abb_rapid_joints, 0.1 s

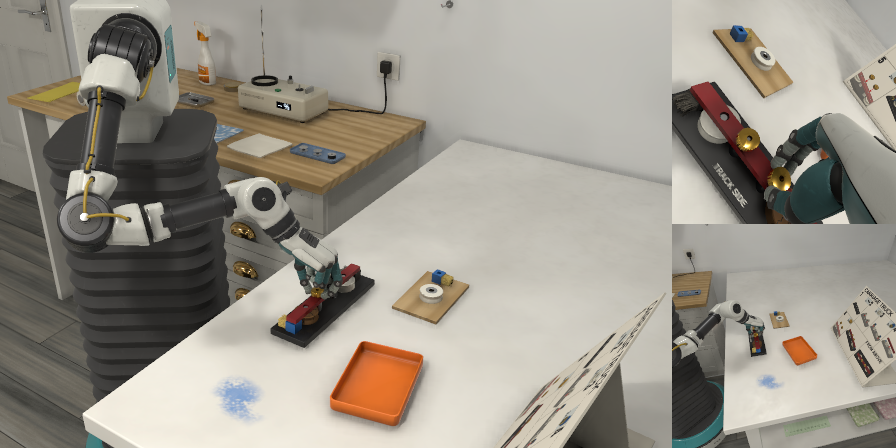R joints -17 41 120 18 -66 37, 381 -385 63, 0 0 -100, 97 -24 0, 17, tips 17 29 124, 23 61 125, 6 62 126, -10 42 56, -22 42 51. Torso joints 441. Base. Camera 364 -1542 825, 4 88 -47, 100 -4 1
MoveAbsJ [-16.7,41.1,120.0,17.9,-65.8,36.9], vmax, fine, tool0;
g_MoveTo 17.3;
Set_thumb [16.8,29.1,124.2];
Set_index [23.4,60.9,125.1];
Set_middle [6.2,62.0,125.5];
Set_ring [-10.4,42.0,56.4];
Set_little [-21.9,42.0,51.0];
Set_torso [440.8];
Set_base [0.0,0.0,0.0];

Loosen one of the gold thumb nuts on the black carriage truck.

MoveAbsJ [-19.9,49.1,119.5,27.5,-57.3,30.4], vmax, fine, tool0;
g_MoveTo 2.6;
Set_thumb [14.5,48.9,117.7];
Set_index [21.9,51.1,121.8];
Set_middle [5.6,51.9,121.2];
Set_ring [-10.7,42.2,56.2];
Set_little [-21.2,41.2,51.6];
Set_base [0.2,-0.1,0.0];
